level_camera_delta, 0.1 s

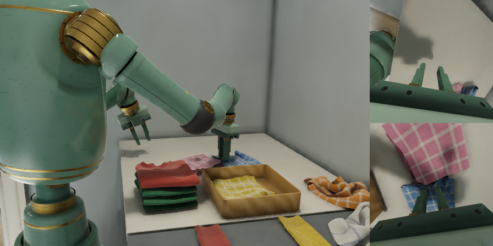R 139 387 1114, 0 100 -1, -42 1 91, 23. L -156 360 1213, 29 94 20, 89 -34 29, 30. Base. Camera 1222, 0 24 97, 100 -1 0

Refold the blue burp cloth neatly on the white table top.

R500504500 B500500500
